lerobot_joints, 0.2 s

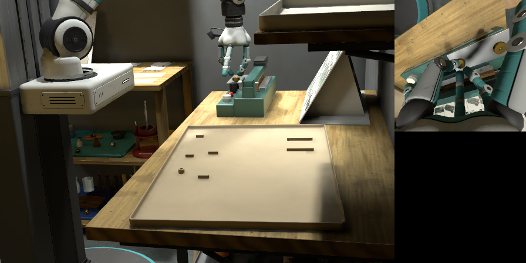R joints -49 33 92 0 55 38, 442 438 101, 0 0 -100, 98 18 0, 13, tips 0 -15 147, 113 -37 129, 8 11 147, -9 11 147, -113 -37 129. Torso joints 563. Base. Camera 762 -1355 438, -24 93 -29, 97 23 -6
{"j1.pos": -48.8, "j2.pos": 33.0, "j3.pos": 92.2, "j4.pos": 0.1, "j5.pos": 54.5, "j6.pos": 38.1, "grip.pos": 8, "thumb_x.pos": 0.0, "thumb_y.pos": -15.0, "thumb_z.pos": 147.3, "index_x.pos": 112.7, "index_y.pos": -36.7, "index_z.pos": 128.7, "middle_x.pos": 8.2, "middle_y.pos": 11.4, "middle_z.pos": 146.9, "ring_x.pos": -9.1, "ring_y.pos": 10.5, "ring_z.pos": 146.5, "little_x.pos": -112.6, "little_y.pos": -36.9, "little_z.pos": 129.2, "t1.pos": 562.7, "forward.pos": 0.0, "left.pos": 0.0, "turn_left.pos": 0.0}

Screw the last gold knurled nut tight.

{"j1.pos": -48.8, "j2.pos": 34.1, "j3.pos": 92.5, "j4.pos": 0.2, "j5.pos": 53.3, "j6.pos": 17.6, "grip.pos": 8, "thumb_x.pos": 0.0, "thumb_y.pos": -14.6, "thumb_z.pos": 146.8, "index_x.pos": 112.1, "index_y.pos": -36.4, "index_z.pos": 129.2, "middle_x.pos": 8.2, "middle_y.pos": 11.1, "middle_z.pos": 146.9, "ring_x.pos": -8.4, "ring_y.pos": 11.2, "ring_z.pos": 146.5, "little_x.pos": -112.8, "little_y.pos": -37.1, "little_z.pos": 129.3, "t1.pos": 562.8, "forward.pos": 0.0, "left.pos": 0.0, "turn_left.pos": 0.0}
